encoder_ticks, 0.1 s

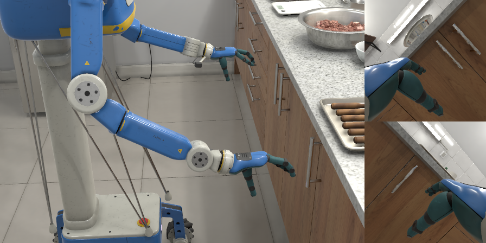R joints -10 29 -9 74 13 10 17, 506 -393 737, 56 0 -83, 83 0 56, 96, tips 15 -12 123, 21 105 124, 4 107 125. L joints -10 16 5 76 -57 12 71, 512 369 737, 56 0 -83, -83 0 -56, 96, tips 15 12 123, 21 -102 125, 4 -107 125. Torso joints 715. Base. Camera 272 -1526 1555, 0 88 -48, 100 -2 -4
1935,2382,1943,2887,2192,2160,2242,96,15,-12,123,21,105,124,4,107,125,1931,2228,2103,2907,1398,2186,2853,96,15,12,123,21,-102,125,4,-107,125,715,0,0,2048

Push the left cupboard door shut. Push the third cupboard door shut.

1913,2385,1946,2905,2193,2165,2242,96,15,-12,123,21,106,124,4,107,125,1909,2225,2105,2927,1402,2190,2848,96,15,12,123,21,-106,124,4,-106,126,715,0,0,2048
